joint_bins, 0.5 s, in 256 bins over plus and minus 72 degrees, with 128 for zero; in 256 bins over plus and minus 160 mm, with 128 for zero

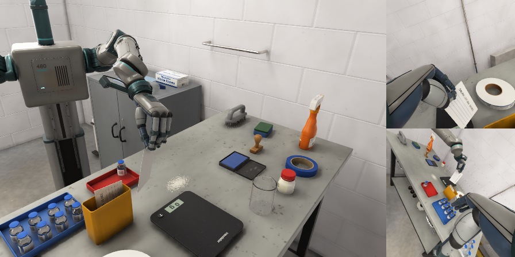R joints 147 72 61 103 -33 -89 13, 490 -250 324, 0 0 -100, 71 70 0, 93, tips 15 -10 122, 21 103 119, 4 105 123, -13 105 119, -28 101 98. L joints 117 8 36 40 108 40 -132, 833 146 248, 34 -24 -91, -89 -39 -23, 0, tips 17 -45 120, 21 -59 122, 5 -52 122, -12 -50 118, -28 -56 107. Torso joints 843. Camera 1396 -60 591, -77 45 -45, 50 87 2

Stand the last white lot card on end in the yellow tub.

128 128 128 128 128 128 128 255 128 128 128 128 128 128 128 128 128 128 128 128 128 128 128 131 129 140 140 125 114 108 0 128 128 128 128 128 128 128 128 128 128 128 128 128 128 128 128
